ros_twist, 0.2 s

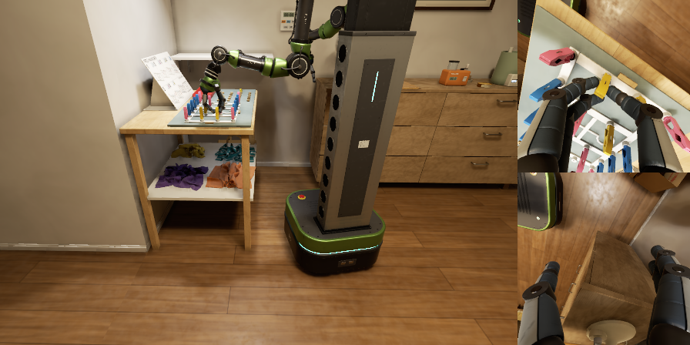R 618 1 868, 2 -6 -100, 94 35 0, 126, tips 0 -75 146, 12 74 147, -12 74 147. L 98 611 832, 1 -15 -99, -28 95 -15, 5, tips 0 12 144, 12 -15 147, -12 -5 145. Base. Camera -1177 629 1188, 87 -15 -48, -17 -99 0

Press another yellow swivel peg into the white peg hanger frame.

right_twist: {linear: {x: 0.000, y: 0.000, z: 0.000}, angular: {x: 0.00, y: 0.00, z: 0.00}}
right_gripper: {position: 0.126}
right_thumb: {thumb_x: 0.000, thumb_y: 0.000, thumb_z: 0.000}
right_index: {index_x: 0.000, index_y: 0.000, index_z: 0.000}
right_middle: {middle_x: 0.000, middle_y: 0.000, middle_z: 0.000}
left_twist: {linear: {x: -0.001, y: -0.001, z: 0.085}, angular: {x: 0.00, y: 0.00, z: 0.00}}
left_gripper: {position: 0.026}
left_thumb: {thumb_x: 0.000, thumb_y: 0.057, thumb_z: -0.001}
left_index: {index_x: 0.000, index_y: -0.052, index_z: -0.002}
left_middle: {middle_x: 0.000, middle_y: -0.075, middle_z: 0.004}
cmd_vel: {linear: {x: 0.000, y: 0.000}, angular: {z: 0.00}}
